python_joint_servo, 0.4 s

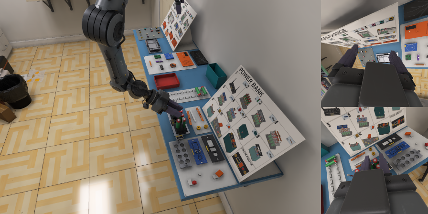R joints -41 37 -45 75 65 2 63, 115 -435 956, 81 -32 -49, -37 -93 -2, 28. L joints -24 29 -11 125 5 -90 -8, 324 329 1114, 20 29 -93, -41 -84 -35, 94. Torso joints 756. Base. Camera -84 -1002 1622, 14 67 -73, 98 -20 0
right.servo_j([-0.711, 0.641, -0.788, 1.314, 1.141, 0.041, 1.101])
right.gripper.move(0.028)
left.servo_j([-0.416, 0.503, -0.200, 2.184, 0.093, -1.574, -0.133])
left.gripper.move(0.094)
torso.move(0.756)
base.move(0.000, 0.000, 0.000)

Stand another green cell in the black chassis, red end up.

right.servo_j([-0.762, 0.815, -0.693, 1.751, 0.834, -0.356, 1.315])
right.gripper.move(0.025)
left.servo_j([-0.415, 0.504, -0.201, 2.185, 0.093, -1.575, -0.132])
